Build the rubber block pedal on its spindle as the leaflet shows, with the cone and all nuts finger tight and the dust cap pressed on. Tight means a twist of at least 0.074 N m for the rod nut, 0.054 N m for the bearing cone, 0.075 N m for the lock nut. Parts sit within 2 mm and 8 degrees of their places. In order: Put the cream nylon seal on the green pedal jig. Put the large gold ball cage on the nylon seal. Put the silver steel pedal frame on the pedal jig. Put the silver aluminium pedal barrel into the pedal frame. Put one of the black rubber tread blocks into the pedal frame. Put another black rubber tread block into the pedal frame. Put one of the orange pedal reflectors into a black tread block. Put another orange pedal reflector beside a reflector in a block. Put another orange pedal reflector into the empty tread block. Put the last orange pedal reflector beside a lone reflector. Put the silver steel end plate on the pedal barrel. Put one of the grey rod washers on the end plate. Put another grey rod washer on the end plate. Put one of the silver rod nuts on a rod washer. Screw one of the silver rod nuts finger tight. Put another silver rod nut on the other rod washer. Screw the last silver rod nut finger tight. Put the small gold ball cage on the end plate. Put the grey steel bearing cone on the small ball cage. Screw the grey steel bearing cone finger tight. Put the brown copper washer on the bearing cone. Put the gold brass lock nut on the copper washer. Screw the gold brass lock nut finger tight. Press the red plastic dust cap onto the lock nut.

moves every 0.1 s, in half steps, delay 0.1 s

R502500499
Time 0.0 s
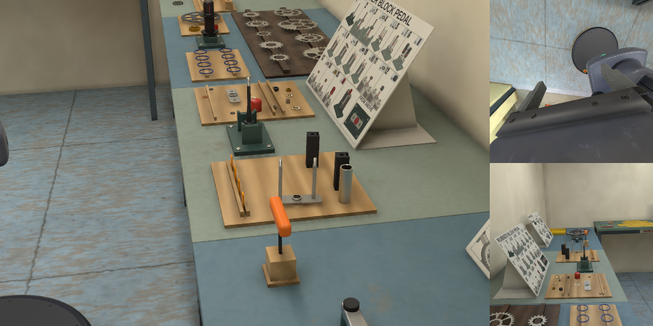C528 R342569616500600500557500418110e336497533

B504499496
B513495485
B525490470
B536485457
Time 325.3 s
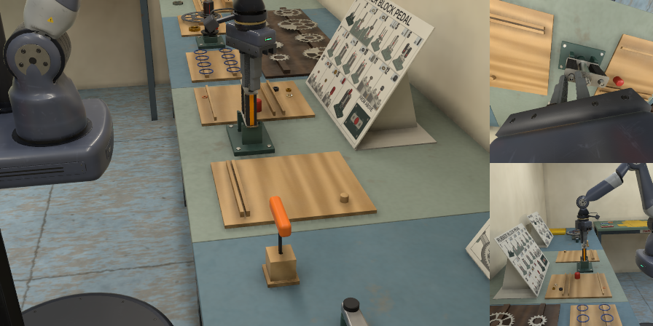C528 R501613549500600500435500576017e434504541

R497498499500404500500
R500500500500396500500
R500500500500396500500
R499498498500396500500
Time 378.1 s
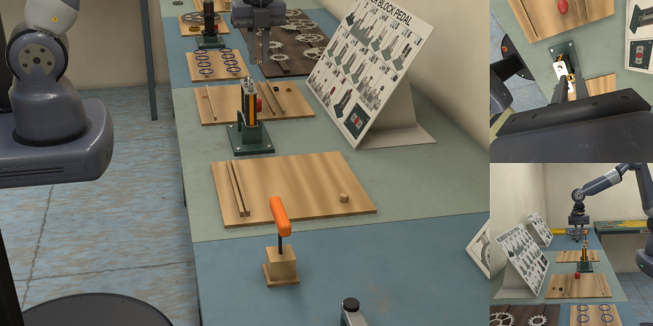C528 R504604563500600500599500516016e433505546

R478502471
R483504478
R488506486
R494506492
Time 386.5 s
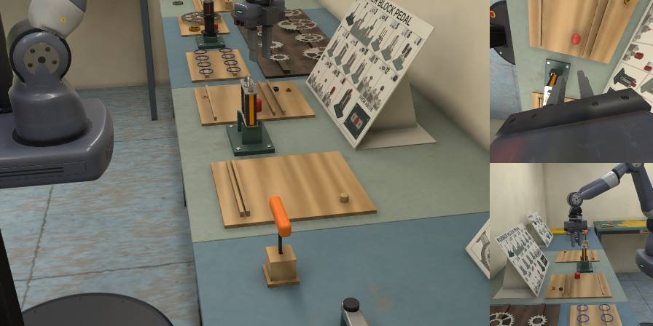C528 R507609584500600499576501565026e438509554

R513520552502468499500
R512520550500468500500
R512520550500468500500
R510522551502466499500
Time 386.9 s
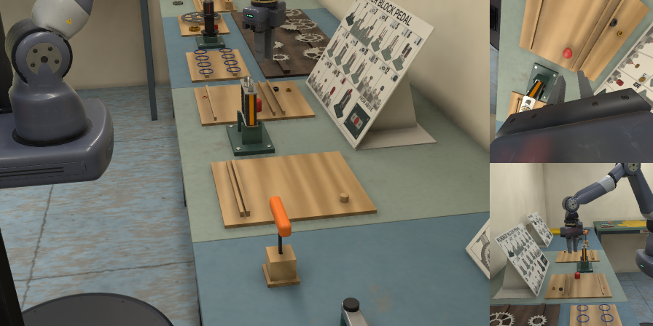C528 R510614596500600499558501582026e444513561

R511524548502466499500
R511524548502468499500
R510522547500468500500
R510520547500466500500
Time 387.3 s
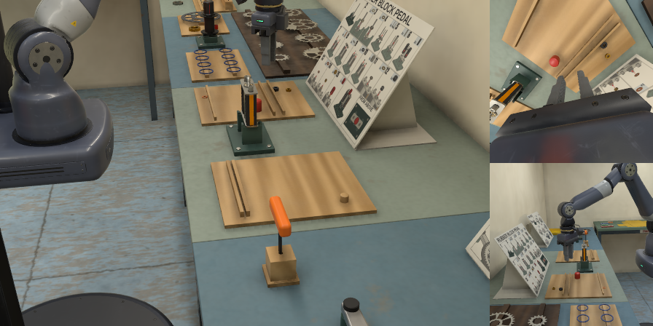C528 R512619606500600500538500593026e448519568

R512520547502466499500
R514520549502468499500
R514520549500468500500
R511520545500468500500
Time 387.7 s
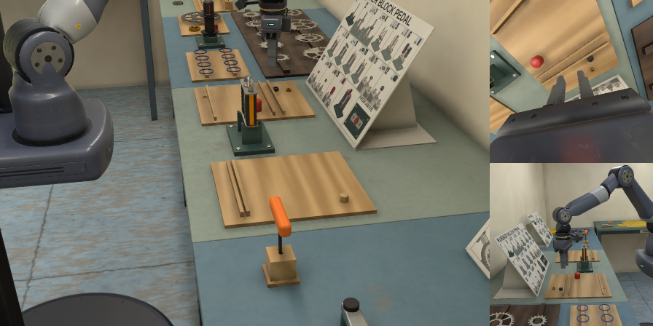C528 R515624618500600499510501599026e453527575

R511522541502470499500
R507522536502476499500
R504526531502480499500
R502534518502488499500
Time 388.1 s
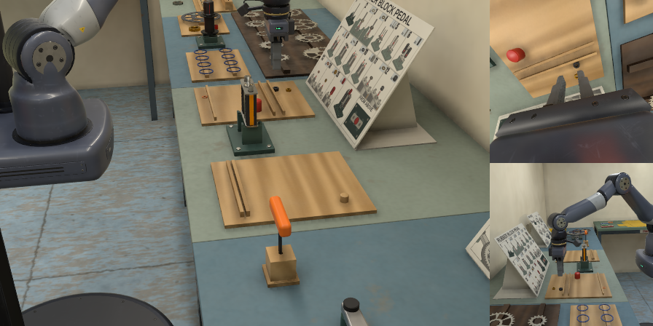C528 R518630628500600500489500599026e456535581

R501538504500494500500
R500536500
R498528501
R497518499
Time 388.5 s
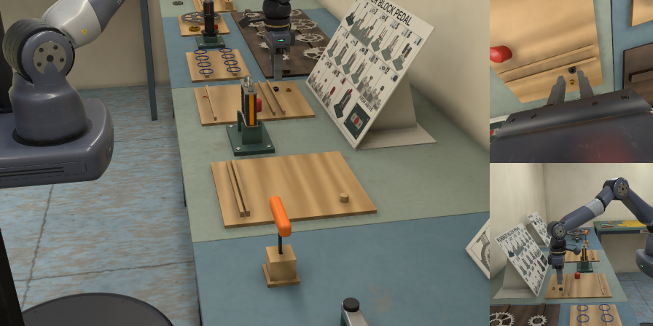C528 R518638629500600499484501599026e458540584

R498510497
R501508497
R501508497
R498508497
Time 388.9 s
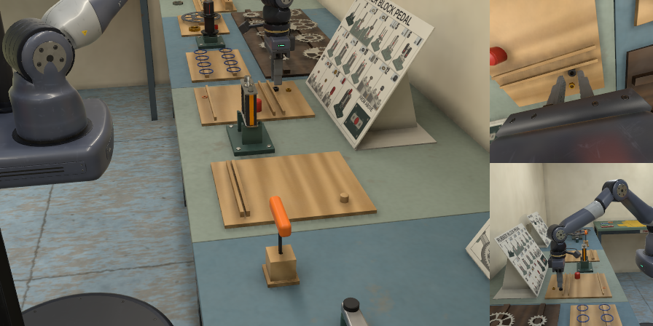C528 R518641630500600499484501599026e459542585

R498506497
R498504497
hold
hold
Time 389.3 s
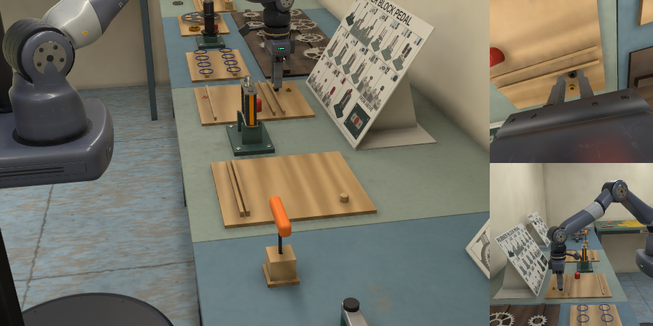C528 R518643629500600499484501599026e459542585

R497498499
hold
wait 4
R499498496
hold
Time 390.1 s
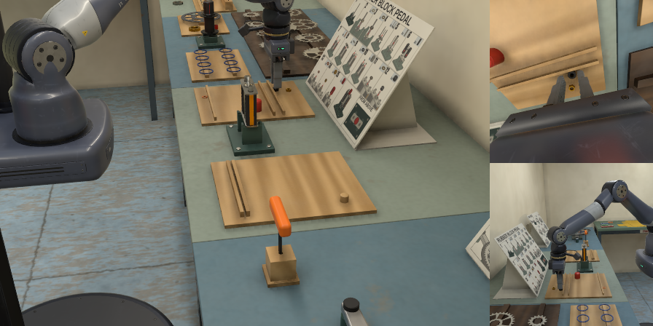C528 R518643630500600499484501599026e459543585

R498496497
hold
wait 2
R499500498
R497502499
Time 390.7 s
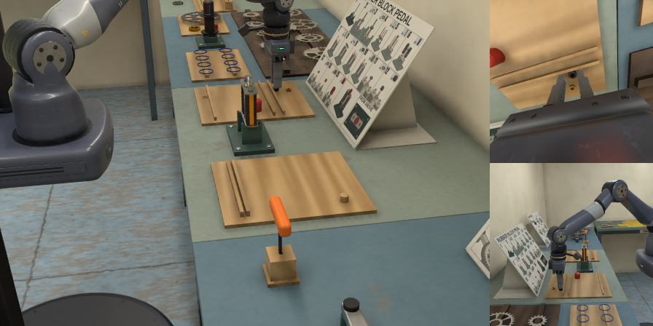C528 R518643629500600499484501599026e459542585

R497502499
R497502499
R500504500
R500506500
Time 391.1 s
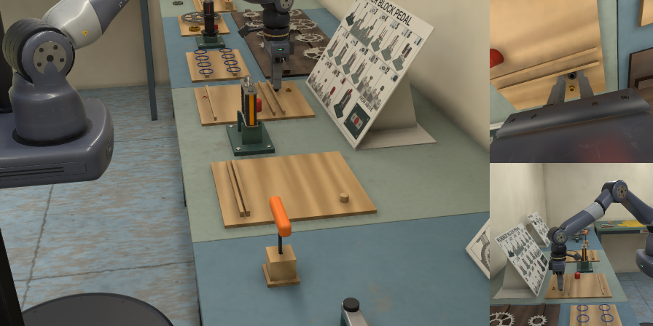C528 R518644630500600499484501599026e459543585

R499508498
R499506498
R499502498
R499502498
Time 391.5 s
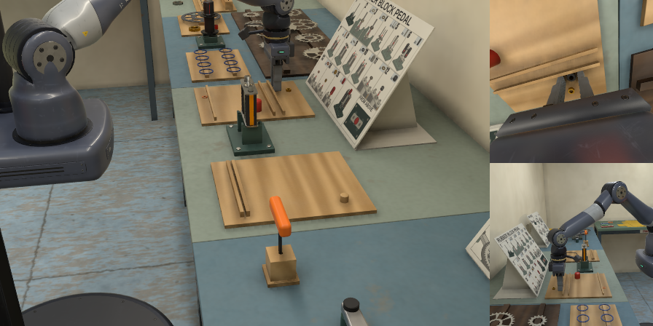C528 R518645630500600499484501599026e460544586

hold
hold
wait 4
R498498497502500499495
hold
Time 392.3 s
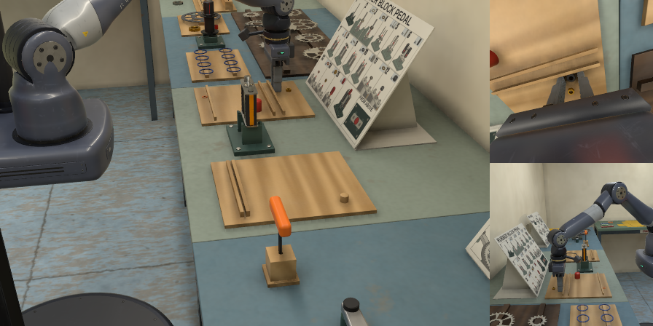C528 R518646630500600499484501599026e460544586

hold
R499498498500500500495
hold
R499498498500500500495
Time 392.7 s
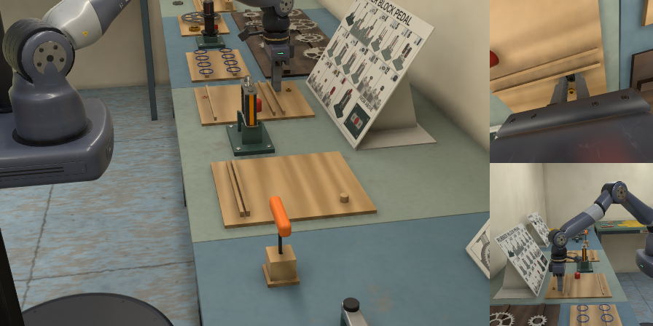C528 R518646630500600500484500599016e460544585

hold
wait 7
R499496498
R499494498
R499488498
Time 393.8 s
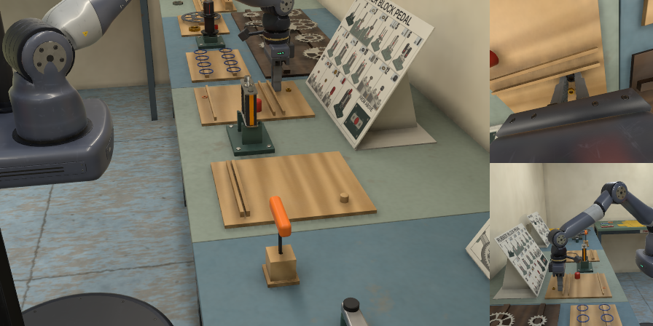C528 R518646630500600500484500599016e460544586

R499484498
R499480498
R499478498
R499472498
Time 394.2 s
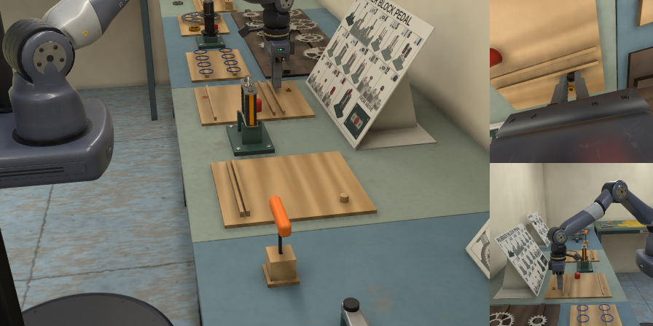C528 R518643630500600500484500599016e459543585

R499466496
R498454494
R497446488500502500500
R495446465500504500500
